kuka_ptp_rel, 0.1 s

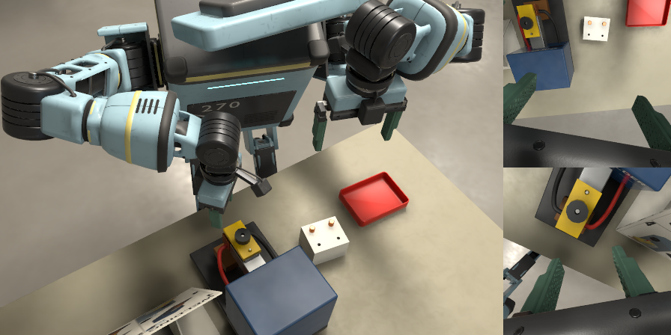R joints 148 29 -106 110 -62 82 13, 424 -102 261, -1 0 -100, 88 -47 -1, 56. L joints 151 22 -84 76 -59 115 -117, 460 117 466, 0 0 -100, 0 100 0, 110. Torso joints 424. Base. Camera 966 -173 1091, -60 14 -79, 21 98 2

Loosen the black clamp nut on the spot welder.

R: PTP_REL {A1 -0.34, A2 -1.52, A3 -1.10, A4 -0.68, A5 -0.46, A6 -1.52, A7 7.00}
R: GRIP(53.5)
